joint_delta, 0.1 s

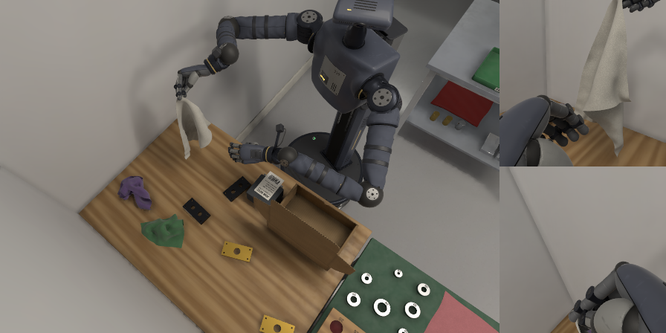R joints 84 40 -61 107 27 -80 123, 673 -152 462, 72 49 -49, 63 -75 17, 0, tips 11 52 123, 21 50 126, 1 51 126, -12 47 122, -27 49 110. L joints 57 45 -65 112 52 -29 63, 549 6 240, 5 -75 -66, -91 24 -34, 51, tips 15 -14 124, 21 -79 126, 4 -80 125, -13 -80 121, -27 -82 109. Torso joints 729. Base. Camera 817 621 1386, -20 -40 -89, -85 52 -5

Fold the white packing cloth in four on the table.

Rt507524487i498482491m503490495r500500500l500500500 L500500500500500500500501t500501500i500500500m500500500r500500500l500500500
